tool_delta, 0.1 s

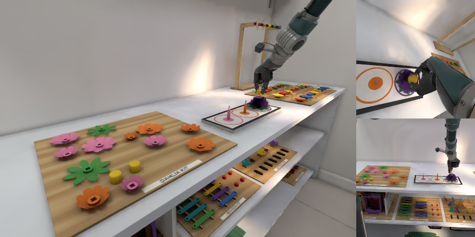R 348 164 780, -1 100 0, -18 0 98, 11, tips 15 29 124, 15 64 125, 7 45 63, -10 43 56, -22 42 51. Base. Camera 261, -1 35 94, 100 2 0

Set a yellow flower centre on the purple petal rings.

R489509503500500500489t500508498i501492498m500500500r500500500l501500500 B500500500
